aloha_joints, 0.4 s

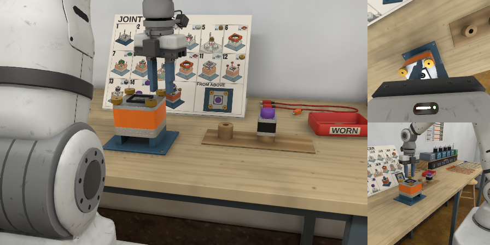R joints -1 17 107 0 56 -162, 540 9 123, 0 -1 -100, -29 -96 1, 32. Torso joints 405. Base. Camera -222 -220 334, 91 21 -35, 22 -97 -1
[-0.021, 0.301, 1.876, -0.007, 0.969, -2.819, 0.29, 0.405, 0.000, 0.000, 0.000]

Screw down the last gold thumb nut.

[-0.021, 0.304, 1.876, -0.007, 0.967, -2.819, 0.18, 0.405, 0.000, 0.000, 0.000]
